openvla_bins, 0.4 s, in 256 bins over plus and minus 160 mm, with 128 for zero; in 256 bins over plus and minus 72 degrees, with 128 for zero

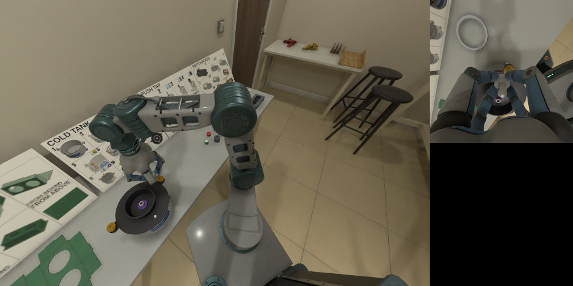R -247 119 547, 0 64 77, 61 61 -51, 26, tips 0 -22 157, 24 0 157, 0 23 158, -22 0 157. Base. Camera 677, 0 -64 -77

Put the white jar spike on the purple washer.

118 163 94 128 86 77 17 128 128 128 128 128 128 129 128 128 128 128 128 128 128 128
